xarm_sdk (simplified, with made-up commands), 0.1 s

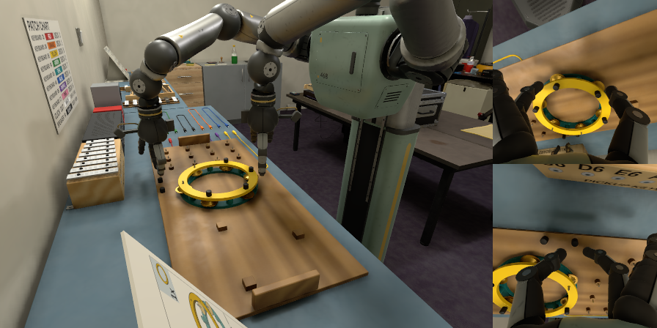R 676 -84 880, 0 -3 -100, 8 -100 3, 25, tips 0 -23 144, 23 103 129, 0 20 146, -23 101 131. L 429 76 922, -2 -3 -100, 47 88 -3, 100, tips 0 60 145, 23 -103 129, 0 -58 147, -23 -102 129. Base. Camera 769 685 1239, -39 -81 -43, -90 44 0
right.set_servo_cartesian([676.2, -83.8, 879.8, 178.4, 0.2, 4.8])
right.set_gripper_position(169)
right.move_thumb(0.0, -22.6, 144.5)
right.move_index(23.0, 102.5, 128.9)
right.move_middle(0.0, 20.2, 146.3)
right.move_ring(-23.0, 101.0, 130.6)
left.set_servo_cartesian([428.8, 76.2, 922.2, -178.1, -0.2, 151.8])
left.set_gripper_position(674)
left.move_thumb(0.0, 59.7, 145.3)
left.move_index(23.0, -102.5, 129.2)
left.move_middle(0.0, -58.0, 146.8)
left.move_ring(-23.0, -102.3, 129.5)
base.move(0.0, 0.0, 0.0)

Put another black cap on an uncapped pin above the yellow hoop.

right.set_servo_cartesian([676.0, -84.4, 876.0, 178.4, 0.2, 4.8])
right.set_gripper_position(171)
right.move_thumb(0.0, -22.5, 144.5)
right.move_index(23.0, 102.7, 128.7)
right.move_middle(0.0, 20.6, 146.4)
right.move_ring(-23.0, 103.2, 128.5)
left.set_servo_cartesian([428.9, 75.8, 922.3, -178.1, -0.2, 151.8])
left.set_gripper_position(678)
left.move_thumb(0.0, 60.1, 145.2)
left.move_index(23.0, -102.1, 129.7)
left.move_middle(0.0, -58.4, 146.7)
left.move_ring(-23.0, -102.3, 129.6)
